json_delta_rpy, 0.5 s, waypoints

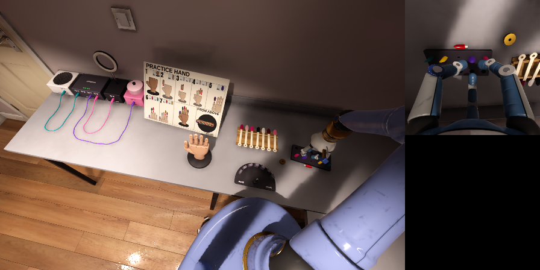R 553 -28 81, 0 0 -100, 28 96 -1, 23, tips 0 -20 147, 17 10 147, -17 9 147. Base. Head 33 59. Camera -3 188 825, 43 28 -86, 55 -84 0

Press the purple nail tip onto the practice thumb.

{"arm": {"position": {"x": 0.8, "y": -0.7, "z": -9.0}, "rotation": {"roll": -0.1, "pitch": -0.1, "yaw": 0.0}, "thumb": {"thumb_x": 0.0, "thumb_y": -0.3, "thumb_z": -0.4}, "index": {"index_x": 0.1, "index_y": 0.3, "index_z": -0.4}, "middle": {"middle_x": -0.3, "middle_y": 0.1, "middle_z": 0.1}}, "base": {"forward": 0.0, "left": -0.1, "turn_left": 0.0}}
